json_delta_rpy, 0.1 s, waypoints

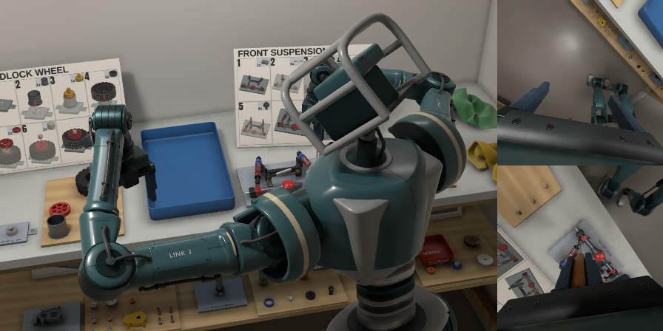R 425 -248 164, 1 0 -100, -57 82 0, 20. L 339 372 308, 0 0 -100, 0 -100 0, 110. Base. Camera -733 849 1213, 65 -49 -58, -61 -79 -3

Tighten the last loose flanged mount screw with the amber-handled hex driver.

{"right": {"position": {"x": 2.2, "y": 0.0, "z": 0.0}, "rotation": {"roll": 0.0, "pitch": 0.1, "yaw": 53.3}, "grip": 0.14}, "left": {"position": {"x": -0.3, "y": -0.7, "z": -0.2}}, "base": {"forward": 0.2, "left": 0.4, "turn_left": 0.0}}
